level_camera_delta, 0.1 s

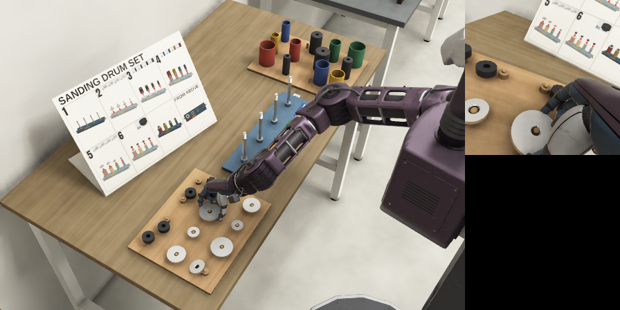R -64 1088 781, -26 93 -26, -75 -3 66, 37, tips 12 4 105, 12 71 106, 5 37 63, -8 34 55, -18 33 50. Base. Camera 1107, 0 74 67, 100 0 0

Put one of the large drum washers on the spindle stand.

R500500500500500500499t500502500i500502500m500500500r500500501l500500500 B500500500
